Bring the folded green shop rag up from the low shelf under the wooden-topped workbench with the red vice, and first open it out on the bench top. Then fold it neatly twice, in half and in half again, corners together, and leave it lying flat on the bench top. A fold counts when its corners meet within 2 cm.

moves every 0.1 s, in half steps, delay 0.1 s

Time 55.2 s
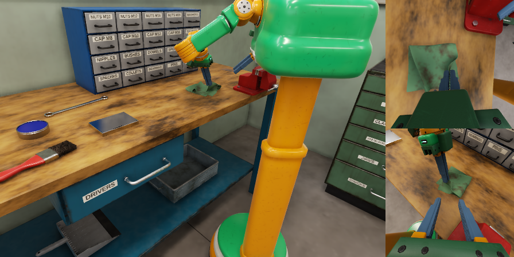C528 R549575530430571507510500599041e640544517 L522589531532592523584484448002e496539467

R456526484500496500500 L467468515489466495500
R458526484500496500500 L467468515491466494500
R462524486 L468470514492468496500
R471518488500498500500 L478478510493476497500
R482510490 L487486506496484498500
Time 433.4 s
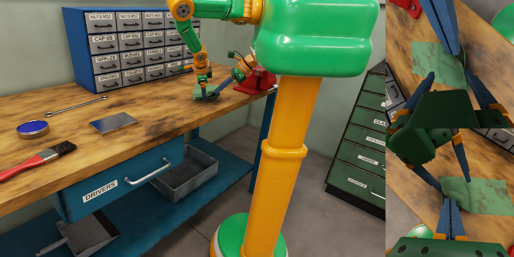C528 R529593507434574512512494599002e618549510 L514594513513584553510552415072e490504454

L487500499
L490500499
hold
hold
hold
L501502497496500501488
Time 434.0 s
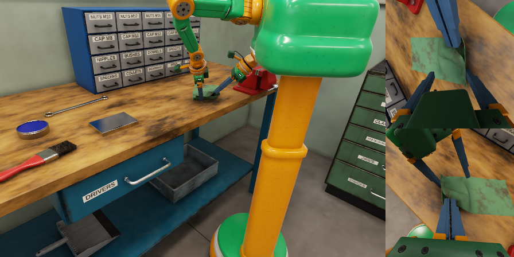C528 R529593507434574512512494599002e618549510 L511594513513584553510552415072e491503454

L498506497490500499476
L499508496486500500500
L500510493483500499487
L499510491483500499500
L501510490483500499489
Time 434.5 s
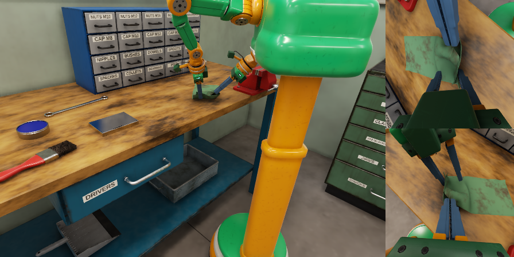C528 R528593507434574513512494599002e618549510 L511596513514588545510543411036e488501462

L504508488484500498500
L506506487486500497489
L504506488489500498500
L503506486490500499486
L503504486493500500500
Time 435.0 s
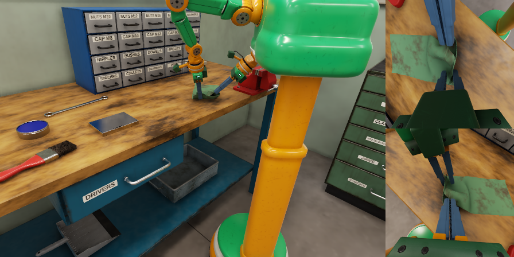C528 R529593507434574513512494599002e618549510 L511598510516594532511530405014e487499469

L502506484493498500500
R499500498 L501512487
L501512487
L500512488
hold
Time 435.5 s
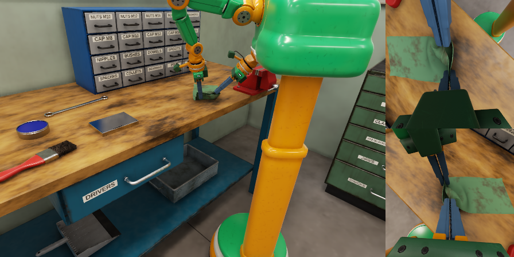C528 R529593507434574512512494599002e617548510 L512598508516594529511527404003e487497469

hold
hold
L497508495491504501500
L497502495486506500500
L495494496483510499500
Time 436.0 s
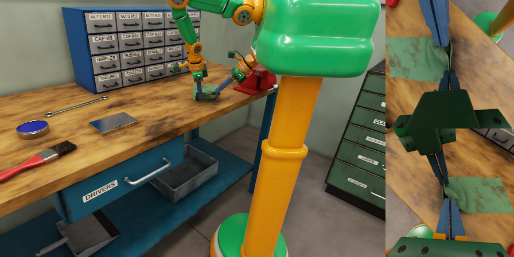C528 R529593507434574513512494599002e617548510 L511597507517595526510524403003e488497470

L496488501480512499500
L499484503482510498500
L504486502487508499500
L503492501494506499500e504492514
hold
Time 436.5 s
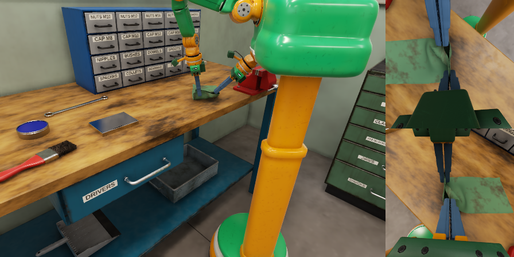C528 R528593508434574513512494599002e618549510 L511595508520597509501509400003e489491481

hold
hold
R503494498 L502492499
R506486498 L503484501501500502500
R508476497 L504474502501502502500
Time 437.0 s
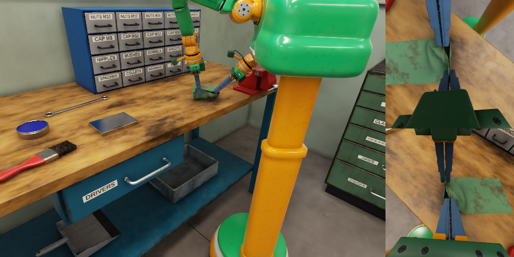C528 R528592507434574513512494599002e618549510 L511593508521597509500509400003e490490482

R508466497497500499500 L504466502501504502500
R507460496 L502460503
R505458497497500499500 L501458504498502501500
R505460497497500499500 L499458503494504502500
R505462497494500499500e494480516 L501460502491504501500
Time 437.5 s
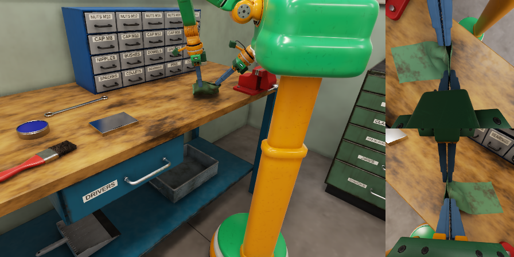C528 R529582507434574511512496599002e617546513 L511584509520598508497508400003e493482479

R506472498 L501470502493502500500
R504482499 L500480500
R503492498 L500490500
L499496498
R505498497
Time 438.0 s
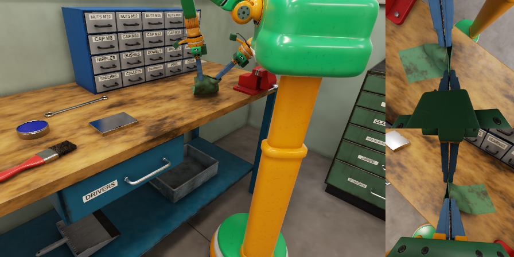C528 R529576508434574510513498599002e616543515 L512578509521598503496504400003e494479476

hold
hold
R505498497496498501500 L499496498497500502500
R504494495489498502500 L499494498494500502500
R504490495482500502500 L499490498489500502500
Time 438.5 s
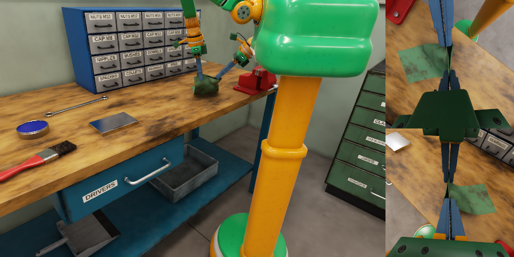C528 R529576507433574508512500599002e616543515 L512577509520598501495502400003e494479477

R504488495477500501500 L500486500485502503500
R503484493475500502500 L500484500482502502500
R503482493473498503500 L500484500482500502500
R503482493472498504500 L500484500482500502500e500504522
R503482493474498505500 L500486500482502502500
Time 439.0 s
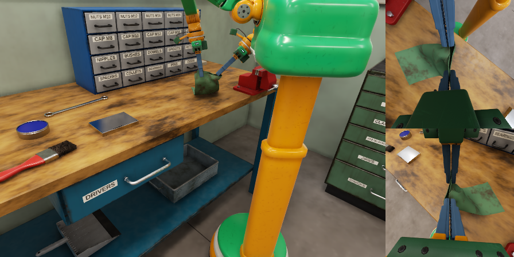C528 R528572507432573492512522597002e618542516 L512574509520597486494487401003e493481480

R503486493481500503500 L500488500487502502500
R504492495487500502500 L499492498494500502500
hold
R504498495 L498498497
hold
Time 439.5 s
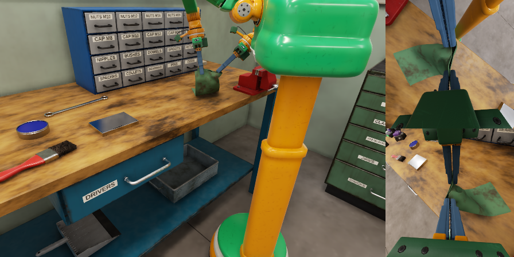C528 R528569506430569483511534593002e619542517 L512572509519596478492479402003e493482484

L497498499
R504500495499498498500 L497498499499500503500
R504500495499498496500 L497500499499500506500
R502500496500498493500 L494500499501500509500
R502500496500496488500 L493498497502502513500
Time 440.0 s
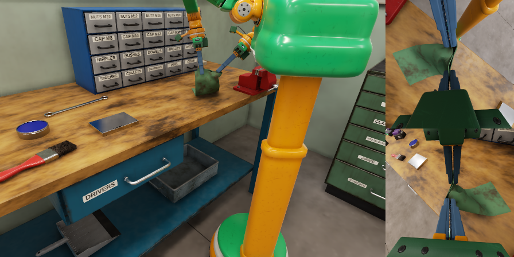C528 R528569506432571483511534593002e618542517 L512572509517596477492478403003e494482485

R501498494500494486500 L493498497501502516500
R504498495500494486500 L492500498502502518500
R504498495500494486500 L492500498502502518500
R504500495501494487500 L494498499503502515500
R504498495501496490500 L494498499502502511500
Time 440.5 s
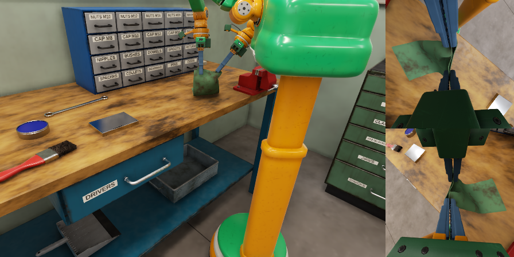C528 R528569506442579480511532594002e613537518 L511572509504597478493478403003e497478488

L496498501502500506500
hold
R507500496499498498500 L496500501502500503500
hold
hold
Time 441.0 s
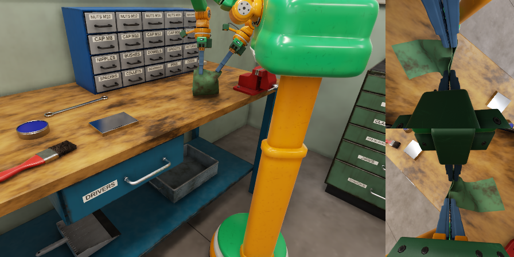C528 R528569506444580480511531594002e610535519 L511572509501598478492478403003e498477489

R504500495 L497498499
hold
R505500497
R506502501 L496500505498498504500
R505502508497498499500 L496502512495498503500
R507502517494498499500 L496502519492498505500
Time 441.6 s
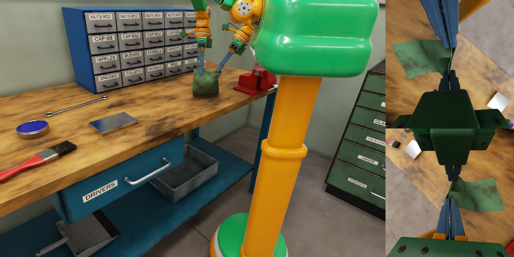C528 R528569506444581480511532594002e610535519 L511572509500597477493478403003e498477490

R507504522493496500500 L497502524490498507500
R508504523493496500500 L498502526490498507500
R508504523494496499500 L498504526490498507500
R508504523493498497500 L498502526490498507500
R507504522492498498500 L498502523489498505500
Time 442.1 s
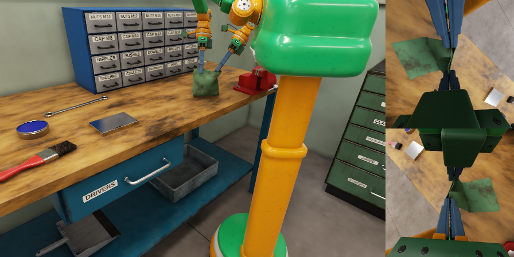C528 R528570513445579474509537593002e610534519 L511573515498594467494466406003e500481501

R507502517 L499502520492498505500e510520529
R508502512497498499500 L498502516496498505500e502518518
hold
hold
R504500495500498500500
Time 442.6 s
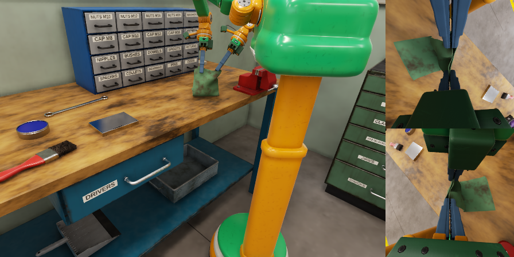C528 R529571518446578470509541591002e609532520 L512573520496591459496459409003e503485507

L496498501499500503500
hold
hold
R505498497 L494498499
hold
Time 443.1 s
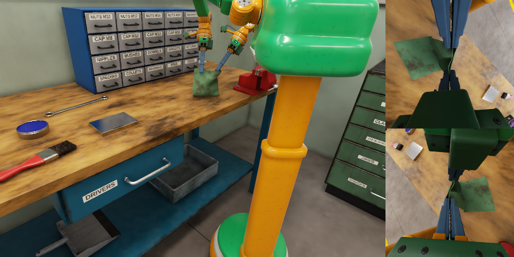C528 R529571518446578470509540591002e609532520 L512573520497591459496459409003e503485508

Re502484511
Re506470520
Re507462522
R505498497e505460518
R504500499496500501500e499474510 L495498503499498503500
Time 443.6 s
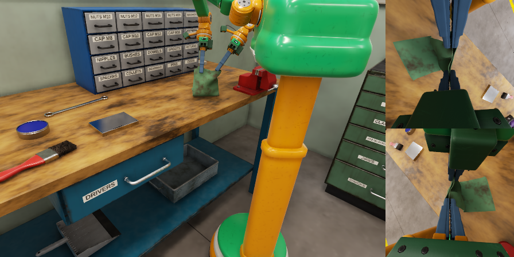C528 R529571518446579470509540591002e611527523 L512573520497591459496459409003e503485507

R504500502491500501500 L495500503496498505500
R504502507488502503500 L493500507490498507500e509518521
R505502511482502505500 L493500512487498506500e510526527
R504506514480502506500 L493504512486498507500
R503512512480502506500 L494510509486496507500
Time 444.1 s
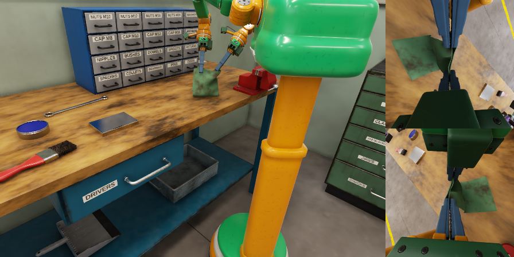C528 R529572520443574464509549587002e611525524 L512574521496588452498452412003e504489512

R504514507483502504500 L494512506490496507500
R504512502488502503500 L496510505492496505500
R504508499494500502500 L497504502
R505502497
hold
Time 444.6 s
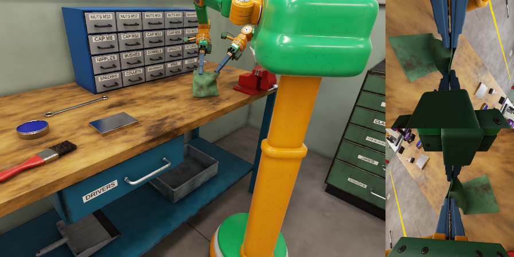C528 R528575523440567456509560579002e606527521 L512576523495582443501443418003e509495518

R506498494500500500500
hold
R505500497
hold
hold
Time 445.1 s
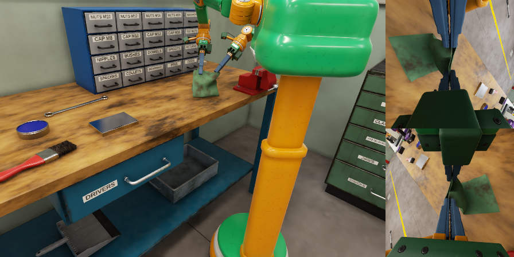C528 R528575523440567456509560579002e606527521 L512576523495582443501443418003e509495518

hold
hold
hold
hold
hold
R505498489 L497500492
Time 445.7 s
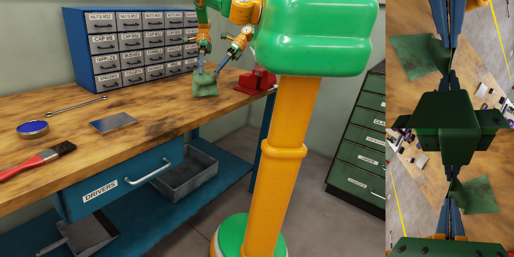C528 R528575523440567456509560579002e606527520 L512576523495582443501443418003e509495518

R506498480503498498500 L499500484504500502500
R505500468506498498500 L500500474507502500500e476492478
R505500461508500497500 L499500465509504499500e470488469
R504500455509500496500 L500502460509504499500e470488465
R504500452511498498500e515494509 L499502458511502498500e470488462
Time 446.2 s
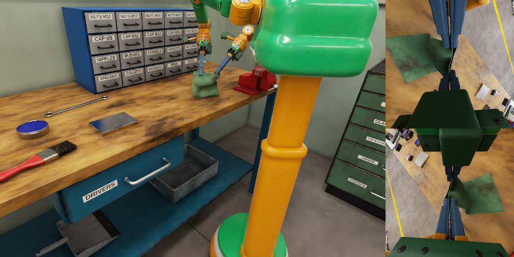C528 R528575518441569459510557582002e611529522 L511577519495585447500447415003e504492513

R504502452511498498500 L499504458512502500500
R503502453511498498500 L500504460513502498500
R504502455509498496500 L501504461513502498500
R503502457508498497500 L500502464513504498500
R504502466506498498500 L500502471512502500500
